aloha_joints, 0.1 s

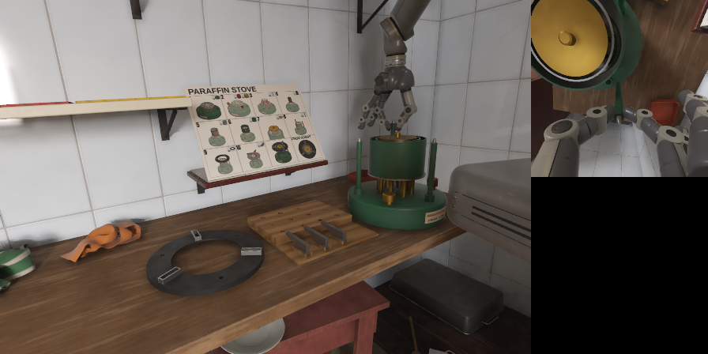R joints -4 29 -11 87 -16 73 -57, 660 -51 254, 3 -3 -100, 87 49 1, 7, tips 0 -17 175, 30 96 176, 0 13 177, -30 100 175. Torso joints 804. Base. Camera -228 487 355, 96 -12 -25, -14 -99 -6
[-0.062, 0.512, -0.184, 1.522, -0.284, 1.270, -0.992, 0.05, 0.000, -0.017, 0.175, 0.030, 0.096, 0.176, 0.000, 0.013, 0.177, -0.030, 0.100, 0.175, 0.804, 0.000, 0.000, 0.000]

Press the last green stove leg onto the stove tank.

[-0.057, 0.514, -0.189, 1.523, -0.281, 1.267, -0.984, 0.00, 0.000, 0.001, 0.167, 0.030, 0.095, 0.176, 0.000, -0.016, 0.162, -0.030, 0.100, 0.175, 0.804, 0.000, 0.000, 0.000]
